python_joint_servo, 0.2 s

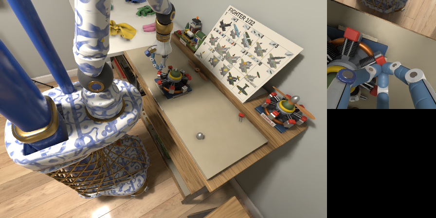R joints 14 7 35 130 -6 44 -55, 368 104 952, 0 0 -100, 18 98 0, 1, tips 0 -8 146, 9 3 147, -5 6 146. Torso joints 518. Base. Camera 37 -445 1451, 35 49 -80, 88 -47 10
arm.servo_j([0.245, 0.128, 0.604, 2.261, -0.105, 0.776, -0.963])
arm.gripper.move(0.001)
arm.move_thumb(0.000, -0.008, 0.146)
arm.move_index(0.009, 0.003, 0.147)
arm.move_middle(-0.005, 0.006, 0.146)
torso.move(0.518)
base.move(0.000, 0.000, 0.000)

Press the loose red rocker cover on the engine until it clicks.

arm.servo_j([0.248, 0.122, 0.605, 2.253, -0.099, 0.789, -0.971])
arm.gripper.move(0.033)
arm.move_thumb(0.000, -0.025, 0.147)
arm.move_index(0.022, 0.012, 0.147)
arm.move_middle(-0.022, 0.013, 0.147)
